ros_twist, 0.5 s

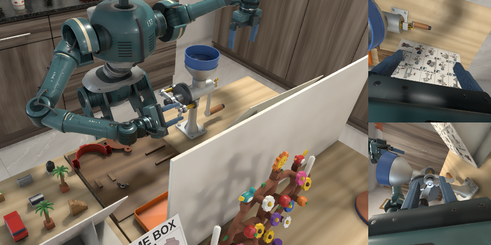R 475 -66 976, 0 100 0, 50 0 -87, 41. L 440 265 1150, 0 0 -100, 0 100 0, 110. Base. Camera 1192 -698 1682, -58 54 -62, 64 77 7

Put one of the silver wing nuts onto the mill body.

right_twist: {linear: {x: 0.000, y: 0.000, z: 0.000}, angular: {x: 0.00, y: 0.00, z: -0.01}}
right_gripper: {position: 0.052}
left_twist: {linear: {x: 0.000, y: 0.000, z: 0.000}, angular: {x: 0.00, y: 0.00, z: 0.00}}
left_gripper: {position: 0.110}
cmd_vel: {linear: {x: 0.000, y: 0.000}, angular: {z: 0.000}}
